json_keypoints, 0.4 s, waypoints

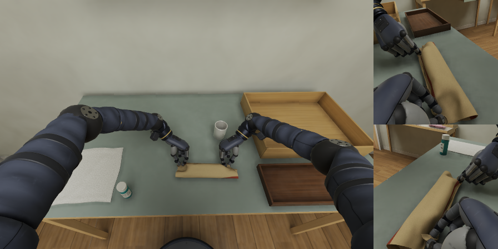R 470 -184 16, -50 0 -86, -9 99 6, 0, tips 15 40 122, 16 56 124, 7 44 64, -10 42 57, -21 41 53. L 473 27 16, -50 -2 -86, 0 100 -3, 0, tips 15 -40 122, 16 -56 124, 7 -43 65, -10 -41 58, -22 -40 52. Base. Head 0 49. Camera 128 0 674, 66 0 -75, 0 -100 0
{"right": {"points": [530.2, -184.2, 119.4, 470.7, -193.6, 15.1, 469.0, -173.7, 16.2], "thumb": [15.4, 39.6, 122.4], "index": [16.4, 56.3, 123.8], "middle": [6.9, 44.3, 64.3], "ring": [-10.0, 42.4, 57.5], "little": [-21.5, 40.8, 52.7]}, "left": {"points": [533.3, 29.9, 119.8, 473.1, 37.0, 15.8, 473.0, 17.0, 16.4], "thumb": [15.0, -40.4, 122.5], "index": [16.4, -55.9, 124.2], "middle": [6.8, -43.4, 65.0], "ring": [-9.9, -41.3, 57.6], "little": [-21.6, -40.4, 52.3]}, "base": [0.0, 0.0, 0.000], "head": [-0.001, 0.850]}

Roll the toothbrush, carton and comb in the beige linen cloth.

{"right": {"points": [530.2, -184.4, 119.5, 472.0, -205.9, 14.4, 468.2, -161.6, 16.9], "thumb": [15.4, 18.8, 124.2], "index": [15.3, 74.6, 124.9], "middle": [5.9, 43.5, 73.5], "ring": [-9.9, 41.3, 63.1], "little": [-21.4, 39.8, 58.5]}, "left": {"points": [533.6, 30.3, 119.8, 473.5, 49.8, 15.4, 473.3, 4.6, 16.8], "thumb": [15.1, -18.8, 124.2], "index": [14.8, -74.7, 125.3], "middle": [5.8, -43.5, 72.4], "ring": [-10.0, -40.0, 65.7], "little": [-21.9, -39.5, 56.7]}, "base": [0.0, 0.0, 0.001]}
